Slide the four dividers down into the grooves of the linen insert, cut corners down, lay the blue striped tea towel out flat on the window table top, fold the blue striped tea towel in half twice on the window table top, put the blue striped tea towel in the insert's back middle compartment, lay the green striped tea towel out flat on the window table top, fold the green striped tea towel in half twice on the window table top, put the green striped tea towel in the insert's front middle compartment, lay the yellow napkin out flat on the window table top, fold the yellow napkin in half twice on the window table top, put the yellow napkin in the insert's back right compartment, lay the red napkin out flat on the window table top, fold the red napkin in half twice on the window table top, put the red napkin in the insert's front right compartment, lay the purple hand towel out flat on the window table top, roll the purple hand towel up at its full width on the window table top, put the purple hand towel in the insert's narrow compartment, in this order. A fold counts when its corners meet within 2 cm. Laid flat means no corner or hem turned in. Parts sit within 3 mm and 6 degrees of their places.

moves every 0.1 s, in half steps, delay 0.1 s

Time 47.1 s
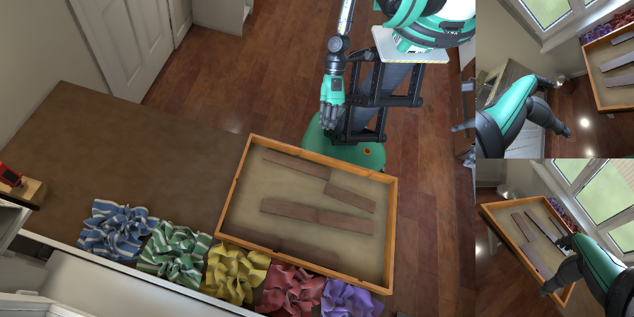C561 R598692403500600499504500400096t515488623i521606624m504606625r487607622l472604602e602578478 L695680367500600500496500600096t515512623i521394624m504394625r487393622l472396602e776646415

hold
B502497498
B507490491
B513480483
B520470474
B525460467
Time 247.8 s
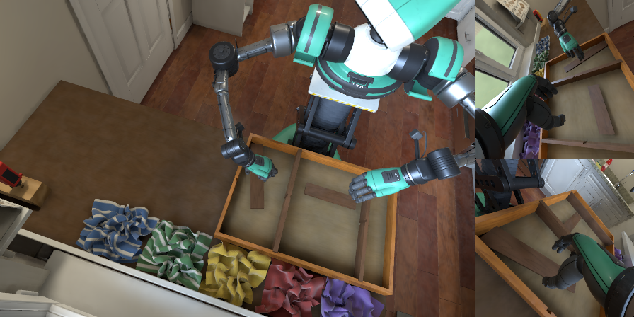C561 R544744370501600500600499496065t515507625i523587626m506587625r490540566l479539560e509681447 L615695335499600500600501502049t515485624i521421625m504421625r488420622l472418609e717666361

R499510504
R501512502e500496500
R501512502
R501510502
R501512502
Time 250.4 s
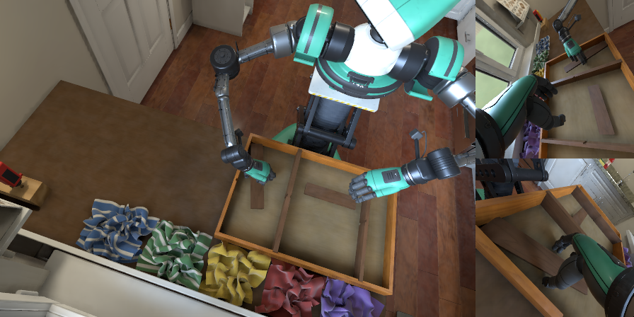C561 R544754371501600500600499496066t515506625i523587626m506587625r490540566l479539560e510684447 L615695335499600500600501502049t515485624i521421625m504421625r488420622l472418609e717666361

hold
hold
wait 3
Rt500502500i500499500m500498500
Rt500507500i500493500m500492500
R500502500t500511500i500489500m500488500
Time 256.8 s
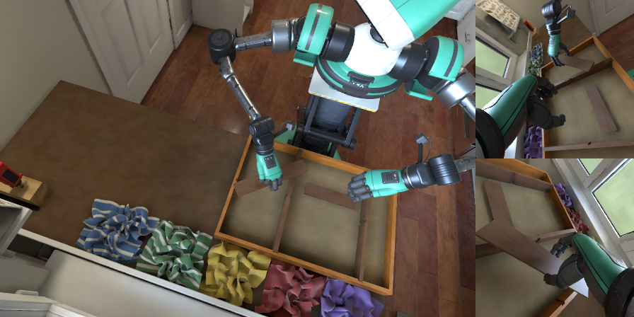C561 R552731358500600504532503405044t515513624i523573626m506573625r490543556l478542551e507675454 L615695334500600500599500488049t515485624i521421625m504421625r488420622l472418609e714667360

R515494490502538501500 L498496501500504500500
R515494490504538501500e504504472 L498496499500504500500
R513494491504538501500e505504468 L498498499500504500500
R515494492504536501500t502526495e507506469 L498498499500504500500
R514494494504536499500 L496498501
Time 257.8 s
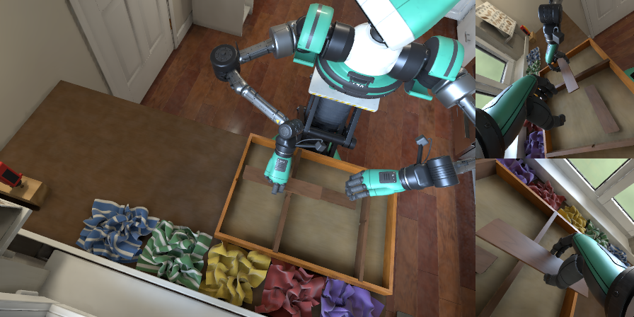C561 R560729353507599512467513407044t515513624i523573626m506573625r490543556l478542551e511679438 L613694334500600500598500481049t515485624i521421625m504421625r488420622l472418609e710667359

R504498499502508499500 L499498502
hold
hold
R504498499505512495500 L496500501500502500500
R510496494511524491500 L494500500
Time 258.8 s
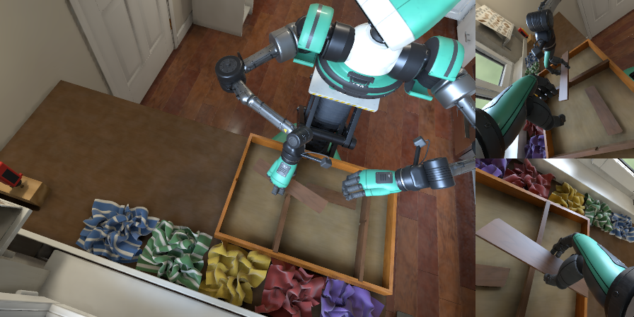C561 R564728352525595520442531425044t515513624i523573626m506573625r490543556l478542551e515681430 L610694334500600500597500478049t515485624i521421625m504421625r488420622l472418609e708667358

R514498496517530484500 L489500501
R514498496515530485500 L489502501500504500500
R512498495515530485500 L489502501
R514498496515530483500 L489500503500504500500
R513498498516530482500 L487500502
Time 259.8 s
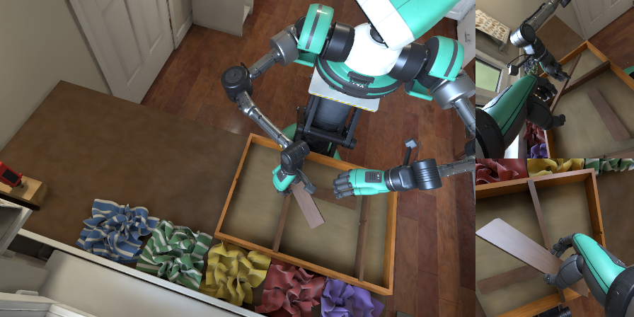C561 R573727349566573518431568476044t515513624i523573626m506573625r490543556l478542551e520686424 L603695335500600500596500473049t515485624i521421625m504421625r488420622l472418609e701667355

R513500499506524473500 L481508503
R513500499504524470500 L478506504500502500500
R512500501500522469500 L478506504
R512502501500522469500e487514532 L476508506500502500500
R514502502500522469500 L476508506e480496496
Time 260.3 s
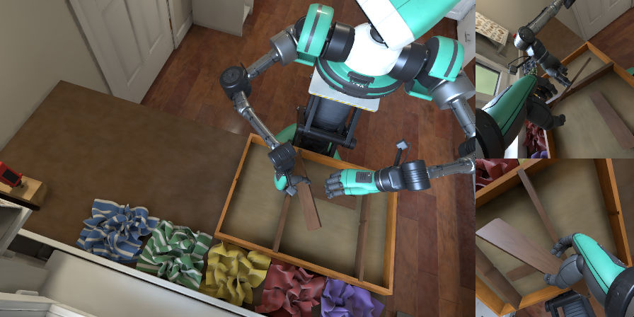C561 R577726349583555506446583490044t515513624i523573626m506573625r490543556l478542551e519689428 L598697336500600500596500471049t515485624i521421625m504421625r488420622l472418609e697668355

R514502502499520468500 L476508506
R514502502499520468500 L476508504
R514504502499522468500 L473512507500502500500
R514502502499522468500 L474510505
R516502502500520469500t503527495 L474508505
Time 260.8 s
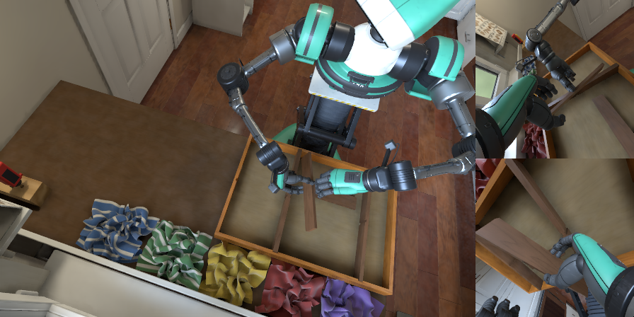C561 R581726348595530488470595498044t515513624i523573626m506573625r490543556l478542551e517694437 L592700337500600500595500469049t515485624i521421625m504421625r488420622l472418609e691668354

R516502501500520469500 L475510507
R515502500499518473500 L479510507500502500500
R510502501498514479500 L484508504
R508502500498510485500 L487504502
R506502500499508489500 L491502502
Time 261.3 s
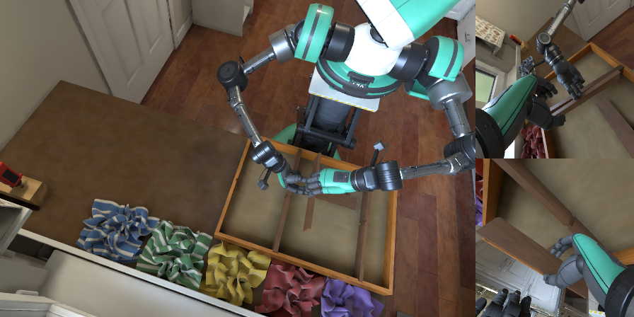C561 R585725348596506472494600500044t516513624i523573626m506573625r490543556l478542551e517699444 L586702338500600500595500468049t515485624i521421625m504421625r488420622l472418609e686669354

R504500501500504494500 L496500501
hold
hold
hold
L500516500
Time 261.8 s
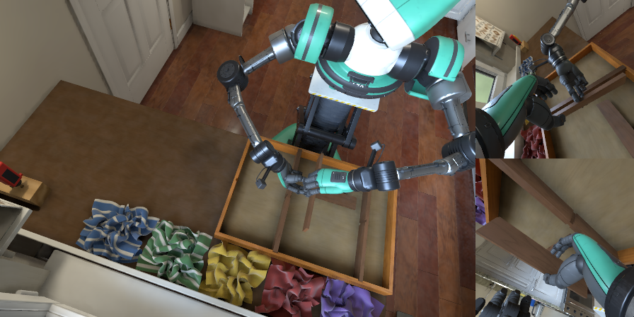C561 R586725347595501469499600500044t516513624i523573626m506573625r490543556l478542551e517700446 L585703338500600500595500468049t515485624i521421625m504421625r488420622l472418609e685669354

L502534501
L501544502
Rt501527495 L501540502e506512502
L499524502
L500508500
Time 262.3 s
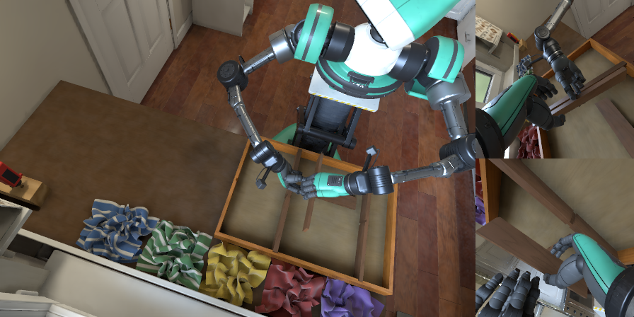C561 R586726347595501469499600500044t516513624i523573626m506573625r490543556l478542551e517700446 L585711339500600500595500468049t515485624i521421625m504421625r488420622l472418609e685673354

hold
hold
L502502501
L502506501
L502510501
L499512502
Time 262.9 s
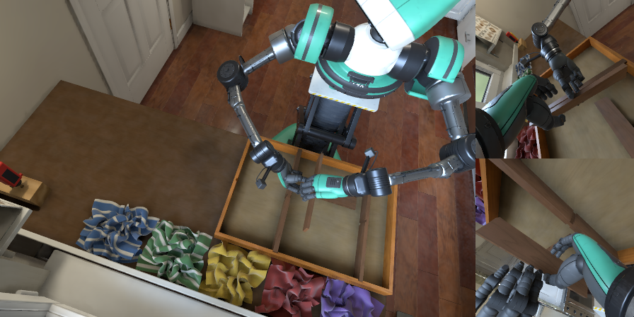C561 R586725347595501469499600500044t516513624i523573626m506573625r490543556l478542551e517700446 L585713339500600500595500468049t515485624i521421625m504421625r488420622l472418609e686673354

L499512502
L499512502
L502510501
L502512501
L502512501
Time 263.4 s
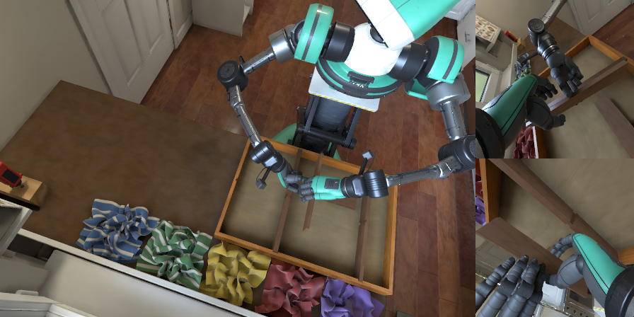C561 R586725347595501469499600500044t516513624i523573626m506573625r490543556l478542551e517700446 L585716339500600500595500468049t515485624i521421625m504421625r488420622l472418609e686675354

L499512502
L499510502
L500512500
Rt500527495m500487495 L500512500
L500510500
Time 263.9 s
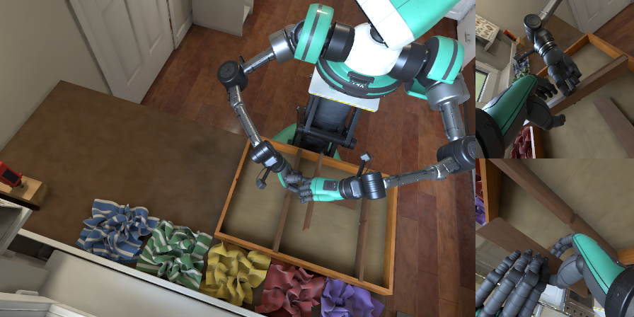C561 R586725347595501469499600500044t515513624i523573626m506573625r490543556l478542551e517700446 L585719339500600500595500468049t515485624i521421625m504421625r488420622l472418609e686676355

L500510500
L502510501
Rt502528494 L501510502
hold
hold
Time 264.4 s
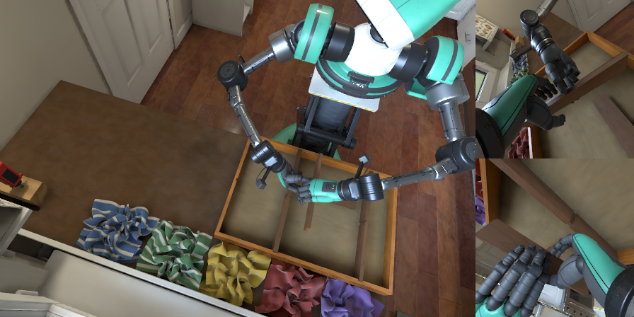C561 R586725347595501469499600500044t514513624i523573625m507573625r490543556l478542551e517700446 L585722339500600500595500468049t515485624i521421625m504421625r488420622l472418609e686678355

hold
Lt500496500i500504500m500504500r500505500l500505500
Lt500495500i500505500m500505500
Li500505500m500505500r500505500l500505500
Lt500496500i500505500m500505500r500505500l500505500
Lt500497500i500505500m500505500r500506500l500505500
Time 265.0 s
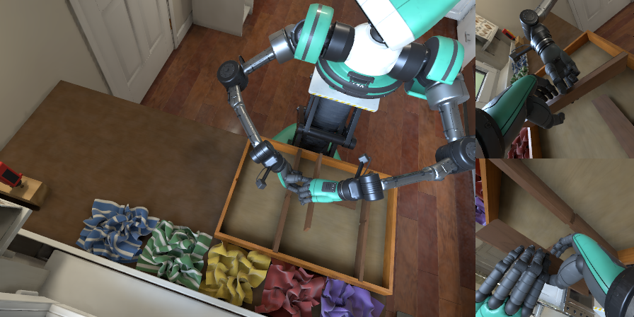C561 R586725347595501469499600500044t514514624i523573625m507573625r490543556l478542551e517700446 L585722339500600500595500468038t515480624i521427625m504427625r488426622l472425609e686678355

Lt500497500i500505500m500505500r500505500l500505500
Rt503528495i499486497 Lt500496500i500505500m500505500r500506500l500505500
Li500505500m500505500r500506500l500505500
Lt500496500i500505500m500505500r500506500l500505500
Lt500496500i500505500m500505500r500506500l500505500
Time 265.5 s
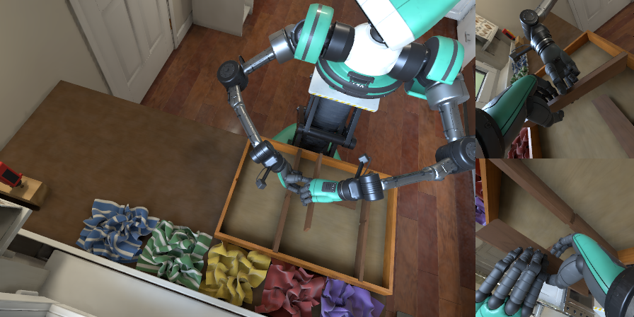C561 R586725347595501469499600500044t515513625i524573626m507573625r490543556l478542551e517700446 L585722339500600500595500468026t515476624i521434625m504435625r488435622l472432609e686678355

Rt503527495i498487497 Lt500496500i500505500m500505500r500506500l500505500
Lt500496500i500505500m500505500r500506500l500505500
Lt500496500i500505500m500505500r500506500l501505500
Rt502528494 Lt500495500i500505500m500505500r500506500l501505500
Lt499495500i500505500m500505500r500506499l500505500
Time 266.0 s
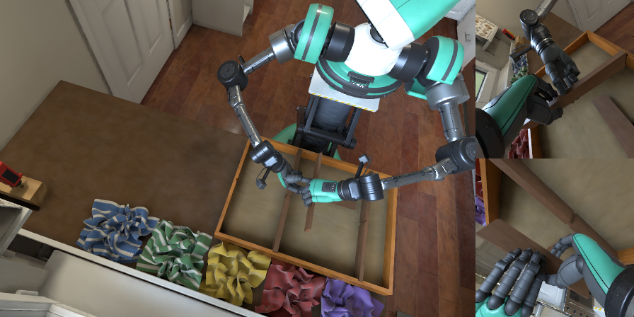C561 R586725347595501469499600500044t516513625i523573625m507572624r490543556l478542551e517700446 L585722339500600500595500468010t516469624i521443626m504443625r488445622l473441609e686678355

Lt499495500i500506500m500505500l500505500
Rt502530494i499486497m499486496 Lt500497500i500502500m500505500r500501500l500504500
Lt501490497i500505498m500502499r500501499l500504500
Lt502478491i499511494m500504496r500503499
Rt501528494 Lt504468485i499517492m501507495r501504498
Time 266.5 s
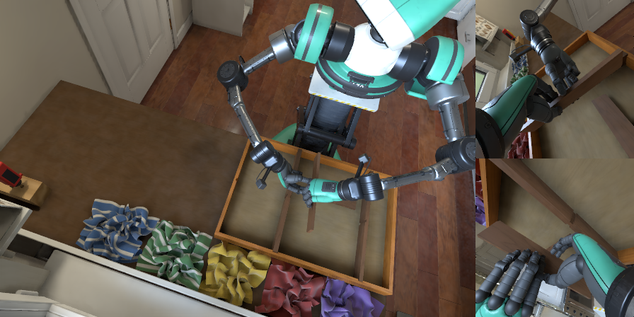C561 R586725347595501469499600500044t516514625i523573626m507572625r490543556l478542551e517700446 L585722339500600500595500468004t515465624i521446625m504446625r487448622l472448609e686678355

hold
Rt501527495m499487496 Lt503470486i497518492m501509496r501505498l500502500
R498500499500502500500
Ll501501500
hold
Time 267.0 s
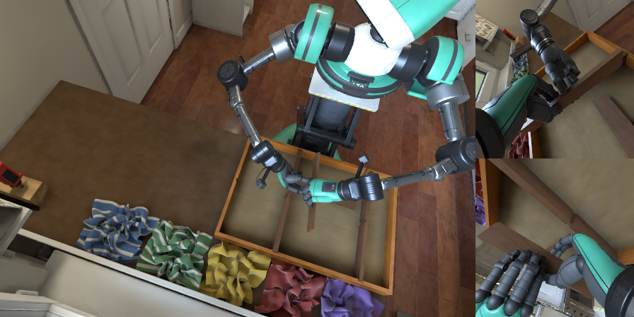C561 R586726347595501469499600500044t515513625i523573626m506573625r490543556l478542551e517700446 L585722339500600500595500468003t516464624i523446626m505447625r488449621l472450609e686678355

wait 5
Rt501517498i499492499m500492498
Rt500503500i500499500m500498500
Rt500499500i500501500m500501500
Rt500499500i500501500m500501500
Rt500499500i500502500m500502500
Rt500498500i500502500m500502500
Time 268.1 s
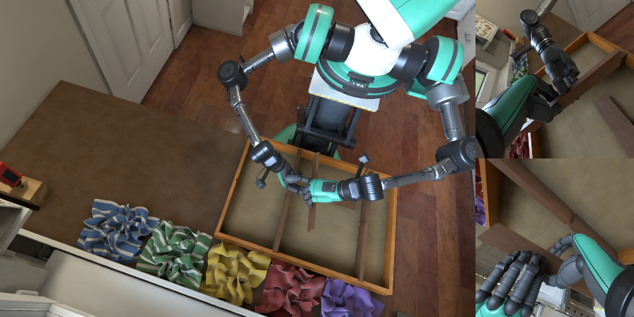C561 R585726347595500469499600500048t515511625i523575626m506574625r490543556l478542551e517700446 L585722339500600500595500468003t516464624i523446626m505447625r488449621l473450609e686678355

Rt500494500i500509500m500509500r500499502l500499502 Li497519491
Rt500490500i500514500m500513500r500499504l500499503
Rt500494500m500511500r500497505l501497504
Rt500499499i500505499r500499506l501499505
Rr500500504 L500498500
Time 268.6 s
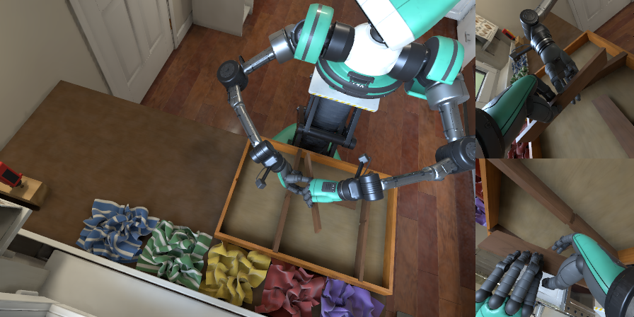C561 R586726347595500469499600500070t515503625i523588626m506587625r490541560l478540554e517700446 L585722339500600500595500468002t517464624i516445625m505448625r488452620l473450609e686678355

Rt500501500r500501503l500500503
Rr500500502 Lt501471486i503520491r500500501
Rr500500502l500500502
hold
R493498502r500500501 Lt500471487r501504498
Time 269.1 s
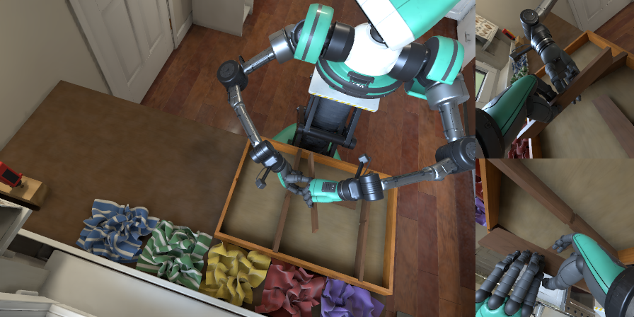C561 R586726347595501469499600500070t515504624i523589625m506589625r490541565l478539559e517700446 L585722339500600500595500468002t517464624i521445626m505447625r488450622l473450609e686678355

R474496509
R458496515
R453498518
R461498514
R477498506
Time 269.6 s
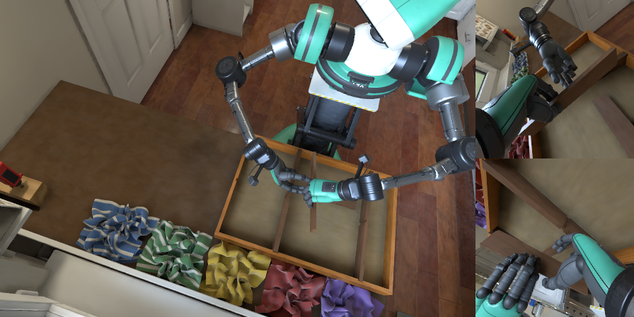C561 R579725350595501468499600500070t515504625i523589625m506589625r490541566l478539560e515698450 L585722339500600500595500468002t517464624i522445626m505447625r488450622l473450609e686678355

hold
hold
Lt499471486r500504498
R495498503502498501500 L502498501
R484496506503496505500 L505498497
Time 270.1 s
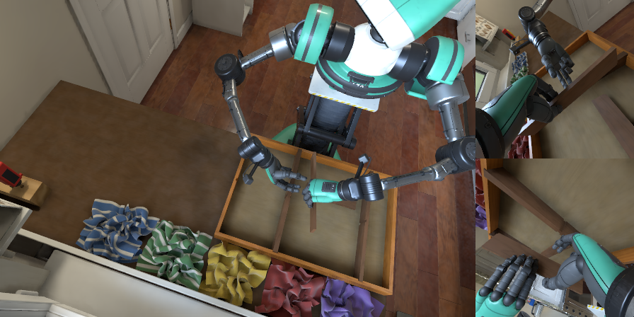C561 R576725351595501469499600500070t515504625i523589625m506589625r490541566l478539560e515697451 L585722339500600500595500468002t517464624i522445626m505447625r488450622l473450609e686678355

R466492509502496509500 L512498495500498500500
R451490513502494513500 L518498495
R439488518504490516500 L523498494500494500500
R432486520504486522500 L525498493500488500500
R434486519503482526500 L527498491500482500500t498471487r501505498
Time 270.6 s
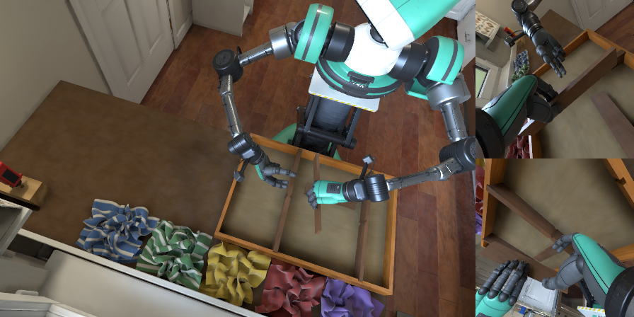C561 R564723354596511475489599503070t515504625i523589625m506589625r490541566l478539560e513693452 L589722337500600500596500471002t517464624i522445626m505447625r487450622l473450609e689678355

R446484514503478528500 L526498495499482502500
R461484512501476525500 L524500496500482500500e532490503
R471486508499476525500 L520500495500480500500
R476486506499476525500 L516498494500480500500
R478486504499476527500 L518500497500480500500
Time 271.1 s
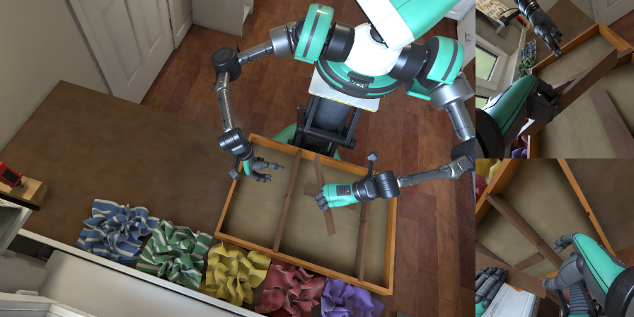C561 R552721358594534493466594499070t515504625i523589625m506589625r490541566l478539560e511688449 L595722336499600499599501488003t517464624i522445626m505447625r488450622l473450609e698676356

R481486503497476526500 L518502497500478500500
R482488505497476524500 L520500495500478500500
R482488505499476525500 L518500495500478500500
R480486505499476525500 L516502496500478500500
R480486505497476524500 L515504498500476500500
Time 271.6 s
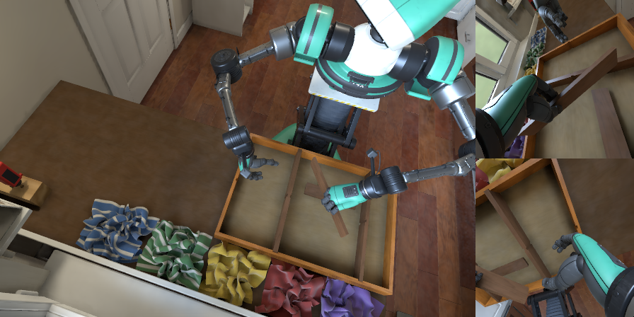C561 R546718360583554512447584488070t515504625i523589625m506589625r490541566l478539560e511685443 L599722334499600499600501508003t517464624i522445626m505447625r488450622l473450609e704675357

R484488504495476524500 L515504498500476500500t497471486m499507496r501506497
R486490504493476523500 L515502498500476500500
R489490503492476523500 L513502498500476500500
R489490501490476522500 L513504499500476500500
R494490500488476521500 L511504499500476500500e510494503
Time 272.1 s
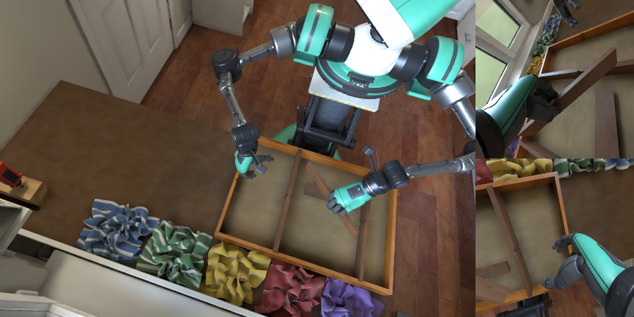C561 R542716362566571525436571471070t515504625i523589625m506589625r490541566l478539560e511681440 L603723334499600499596501529002t517464624i522445626m503448625r487451622l473450609e709675359

R496492501486476519500 L511502499500476500500e508492502
R498492499484476518500 L508502500500476500500
R500492500482476518500 L508504500500476500500
R502492501483476516500 L508506500500476500500
R502494499483476516500 L508506500500476500500
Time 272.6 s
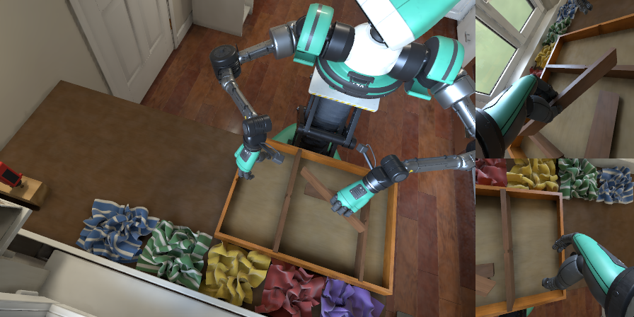C561 R540715361547584527433554448070t515504625i523589625m506589625r490541566l478539560e510679442 L605725333499600499587501549002t517464624i522445626m503448625r487451622l473450609e711675360

R502494499483476516500 L506506502500476500500t496471487
R504494499483476516500 L506504502500476500500
R504492499483476516500 L506504500500476500500
R502494501483476516500 L506506500500476500500
R502494501481476515500e491488524 L504506501500476500500
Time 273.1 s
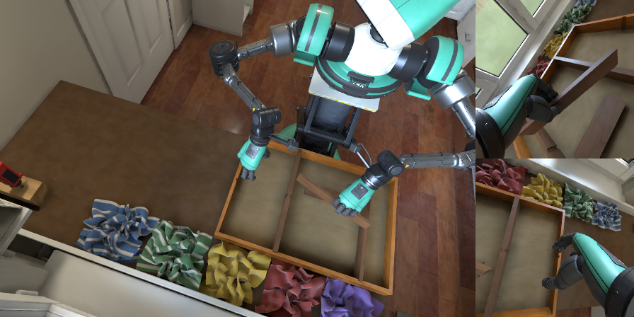C561 R540714361529593522441535428070t515504625i523589625m506589625r490541566l478539560e509678446 L607726333499600499574501567003t516465624i522446626m503448625r487451622l473450609e711676360

R502496499481476515500e491486524 L504506501501476498500e491502495
R502494499483476516500 L503504503501476498500e491500495
R504492501483476516500 L504504501500476500500e490500497
R503496503483476516500 L505508504500476500500
R503496503483476516500 L506506502500478500500
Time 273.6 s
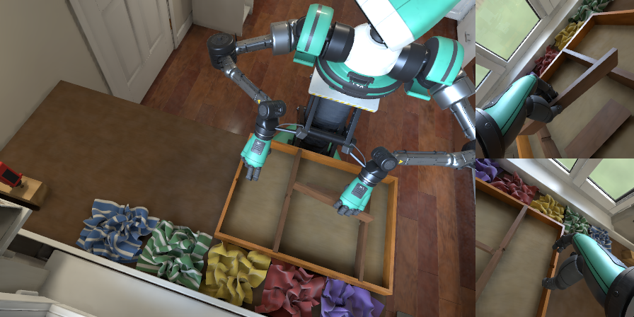C561 R540712360511599511455515412070t515504625i523589625m506589625r490541566l478539560e507676452 L608728333500600500558501581003t516465624i522446625m503448625r487451622l473450609e709677359

R502496501486480513500 L504502501500480500500
R502498501489484509500 L504500501500484500500
R500498500490488506500 L502502501500490500500t495470486
R500498500493492504500 L500502500498494499500
hold
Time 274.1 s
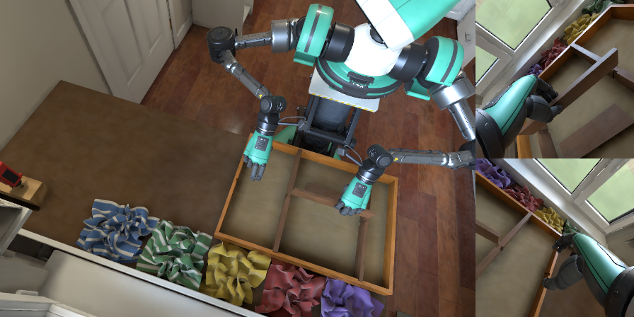C561 R540712360501600501468501405070t515504625i523589625m506589625r490541566l478539560e506674458 L609729333499600499546501589003t516465624i522446625m503448625r487451622l473450609e707679359

hold
hold
L502502501
L502504501
L504508501498502501500
L504512499497502503500
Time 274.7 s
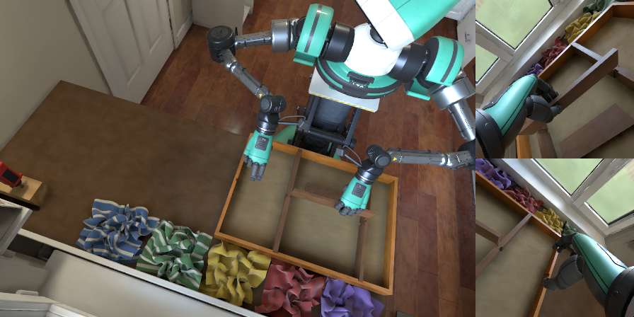C561 R540712360500600500469500405070t515504625i523589625m506589625r490541566l478539560e506674458 L609730333500600499545501589003t516465624i522446625m503448625r487451622l473450609e707679359

L504514499497502503500
L502514501495502503500
L502510501
L502506501
L502502501
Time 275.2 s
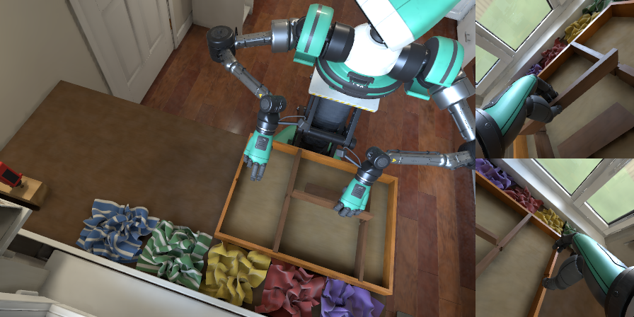C561 R540712360500600500469500405070t515504625i523589625m506589625r490541566l478539560e506674458 L610733333498600495547505588003t516465624i522446625m503448625r487451622l473450609e709681360

hold
Lm502506497r502507496
L500500500
hold
Lm500505498r501505497
hold
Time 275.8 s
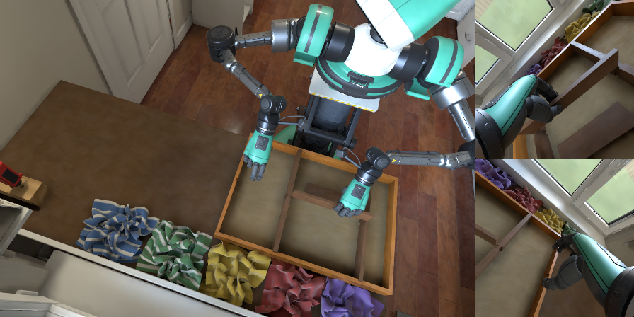C561 R540712360500600500469500405070t515504625i523589625m506589625r490541566l478539560e506674458 L610734333498600496547505588003t516465624i522446625m505448625r488450621l473450609e709681360

L500502500
L500504500
L499506502
L501504502
L502504501
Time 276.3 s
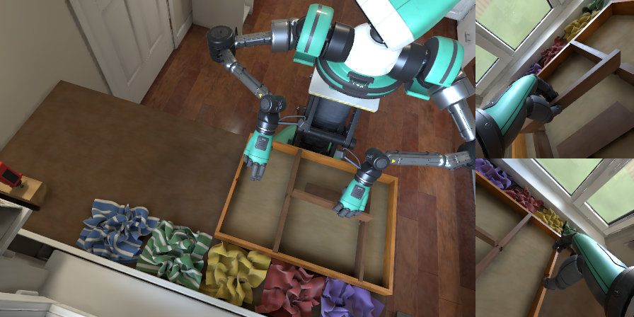C561 R540712360500600500469500405070t515504625i523589625m506589625r490541566l478539560e506674458 L610735333498600496547505588003t516465624i522446625m505447625r488449622l473450609e709681360

L500504500
L500506500
L500506500
L500504500
L502504501
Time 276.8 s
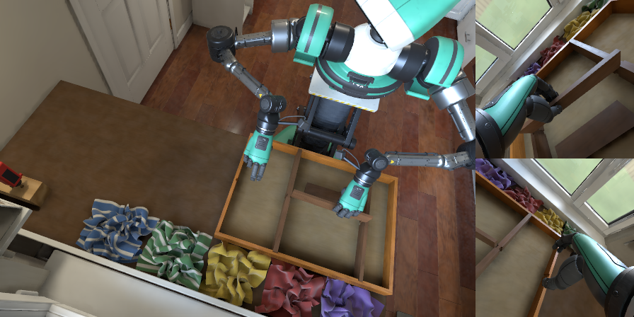C561 R540712360500600500469500405070t515504625i523589625m506589625r490541566l478539560e506674458 L610736333498600495547505588003t516465624i522446625m505447625r488449621l473450609e709682361

L501506502
L500508500
L500500500
hold
hold
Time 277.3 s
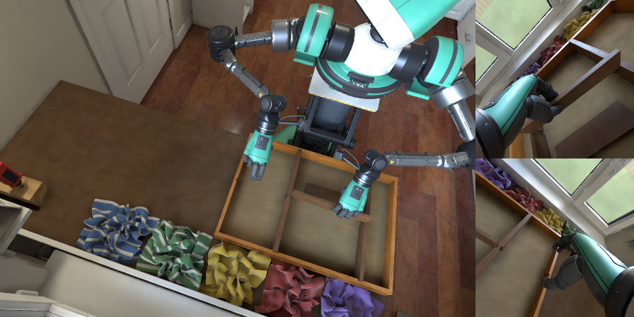C561 R540712360500600500469500405070t515504625i523589625m506589625r490541566l478539560e506674458 L610737333498600495547505588003t516465624i522446625m505447625r488449621l473450609e709682361

hold
hold
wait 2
L500498500
L500498500500498500500
hold
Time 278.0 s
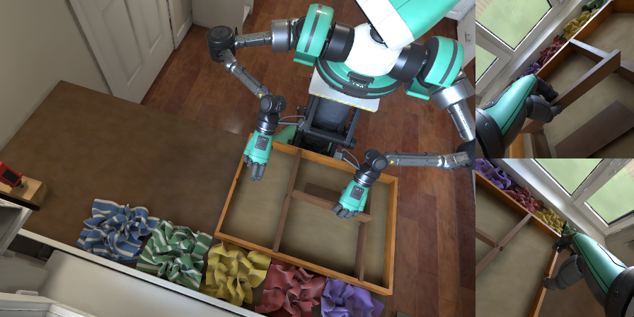C561 R540712360500600500469500405070t515504625i523589625m506589625r490541566l478539560e506674458 L610737333498600496547505588003t516465624i522446625m505447625r488449621l473450609e709682361

L500498500499496502500
hold
L499496502500498500500t497471487i498520491m500506497r500505497
hold
L500498500
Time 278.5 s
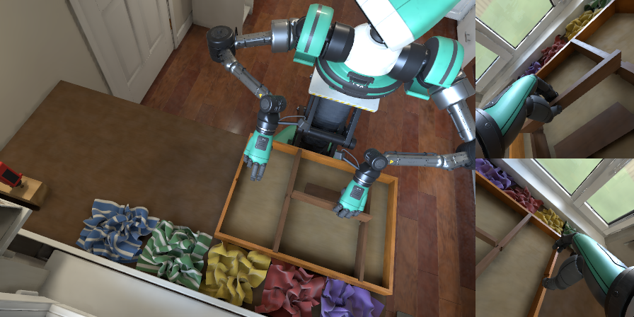C561 R540712360500600500469500405070t515504625i523589625m506589625r490541566l478539560e506674458 L610736333497600495544505589003t515465624i521446625m504447625r488449621l473450609e709683361

hold
hold
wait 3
L500498500499500498500
L499496502t499471487i502520491m500507497r501503499
L499496502
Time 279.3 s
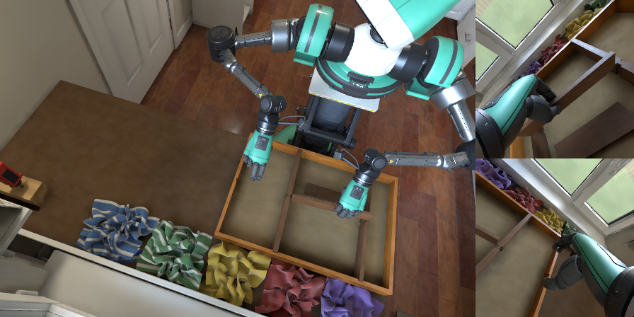C561 R540712360500600500469500405070t515504625i523589625m506589625r490541566l478539560e506674458 L610736333498600495544505589003t514464624i517446626m504447625r488450621l473450609e708683360

L499496502499500498500
L500496500m501507496l500502499
L500496500
L500496500501498498500
L500496500499500498500t500469486i497518491
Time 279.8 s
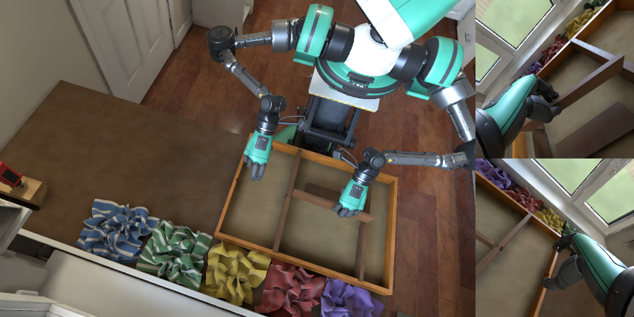C561 R540712360500600500469500405070t515504625i523589625m506589625r490541566l478539560e506674458 L610735333500600494544505589003t514465624i523447626m504448625r488449621l472450609e707682360

hold
hold
L499498502501502498500
hold
L500498500500502500500t502470486l501500500
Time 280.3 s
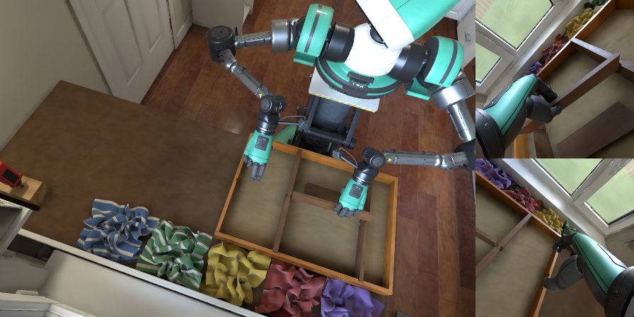C561 R540712360500600500469500405070t515504625i523589625m506589625r490541566l478539560e506674458 L610735333502600494545505589003t513465624i519446625m504447625r488449621l472451609e707682360

L502500501500502500500
L502500501500504500500
L500500500
L500500500500502500500
L500500500500502500500
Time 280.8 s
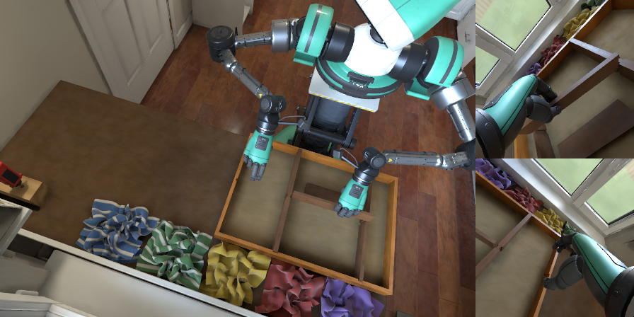C561 R540712360500600500469500405070t515504625i523589625m506589625r490541566l478539560e506674458 L610735333502600494547505588003t513465624i519446625m504447625r488449621l473450609e707682360

hold
L500500500500502500500
L500500500500504500500t503470487l499500500
hold
hold
